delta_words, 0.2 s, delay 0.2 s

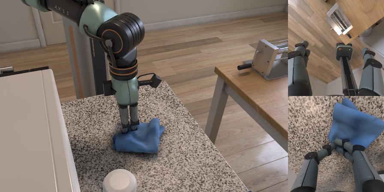R -34 455 452, 2 100 -5, 31 -5 -95, 0, tips 0 -9 146, 12 5 147, -12 7 147. L 542 183 1031, 0 100 0, -41 0 -91, 126, tips 0 75 145, 12 -74 147, -12 -74 147. Camera 474, 1 63 78, 100 -2 0

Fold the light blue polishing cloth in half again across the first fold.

R left 2 down 5 away 1 tipaway 0t500528482i500478487m500478488 L near 1
